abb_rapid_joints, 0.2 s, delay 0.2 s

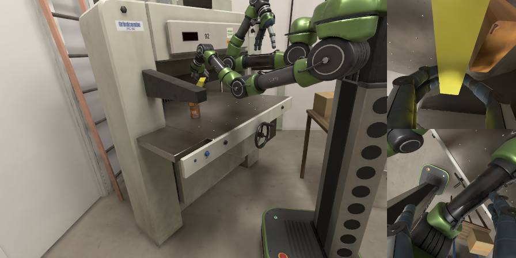R joints 23 82 135 -26 109 23, 243 -239 1319, 1 1 -100, 46 -89 0, 126, tips 0 -75 146, 12 74 147, -12 74 147. L joints -43 67 61 -5 -77 -126, 627 -362 1153, -2 -59 -81, 100 -3 0, 34, tips 0 25 145, 12 -26 146, -12 -26 146. Torso joints 521. Camera 343 890 1314, 27 -89 -36, -96 -25 -11
T_ROB_R: MoveAbsJ [22.9,81.5,134.8,-26.3,109.3,22.6], vmax, fine, tool0;
T_ROB_R: g_MoveTo 126.1;
T_ROB_R: Set_thumb [0.0,-74.8,145.6];
T_ROB_R: Set_index [11.5,73.6,146.7];
T_ROB_R: Set_middle [-11.5,73.6,146.7];
T_ROB_L: MoveAbsJ [-43.1,67.4,60.7,-5.0,-76.5,-126.5], vmax, fine, tool0;
T_ROB_L: g_MoveTo 33.8;
T_ROB_L: Set_thumb [0.0,25.1,144.7];
T_ROB_L: Set_index [11.5,-25.8,146.4];
T_ROB_L: Set_middle [-11.5,-25.8,146.5];
Set_torso [521.3];

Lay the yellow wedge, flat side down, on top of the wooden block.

T_ROB_R: MoveAbsJ [23.0,81.6,134.8,-26.2,109.2,22.6], vmax, fine, tool0;
T_ROB_L: MoveAbsJ [-39.8,77.6,42.0,-5.0,-67.8,-126.4], vmax, fine, tool0;
T_ROB_L: g_MoveTo 19.3;
T_ROB_L: Set_thumb [0.0,1.2,135.7];
T_ROB_L: Set_index [11.5,-6.6,140.1];
T_ROB_L: Set_middle [-11.5,-4.0,139.1];
